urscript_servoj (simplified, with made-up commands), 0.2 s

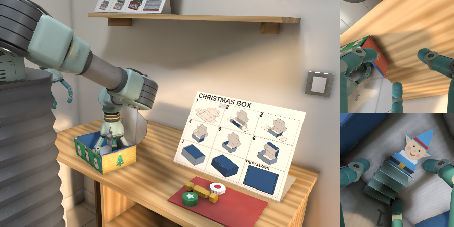R joints 60 14 -92 79 89 -91 -3, 475 -35 18, 0 0 -100, -17 99 0, 85, tips 0 -52 147, 43 25 147, -44 25 147. L joints 66 59 -78 118 102 -88 -12, 442 244 191, 12 -22 -97, 11 97 -20, 66, tips 0 41 147, 36 -20 147, -35 -20 147. Torso joints 504. Base. Camera -270 -809 540, 79 53 -31, 57 -82 3
right: servoj([1.0502, 0.2428, -1.6130, 1.3853, 1.5610, -1.5842, -0.0594])
right: rq_move(102)
right: set_thumb([0.000, -0.052, 0.147])
right: set_index([0.043, 0.025, 0.147])
right: set_middle([-0.044, 0.025, 0.147])
left: servoj([1.1555, 1.0285, -1.3560, 2.0621, 1.7815, -1.5394, -0.2104])
left: rq_move(136)
left: set_thumb([0.000, 0.041, 0.147])
left: set_index([0.036, -0.020, 0.147])
left: set_middle([-0.035, -0.020, 0.147])
set_torso([0.504])
set_base([0.000, 0.000, 0.0000])

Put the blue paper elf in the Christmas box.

right: servoj([1.0521, 0.2440, -1.6137, 1.3892, 1.5641, -1.5873, -0.0577])
right: rq_move(89)
right: set_thumb([0.000, -0.052, 0.146])
right: set_index([0.045, 0.026, 0.147])
right: set_middle([-0.049, 0.029, 0.146])
left: set_index([0.036, -0.020, 0.146])
left: set_middle([-0.036, -0.020, 0.147])
set_base([0.000, 0.000, 0.0001])
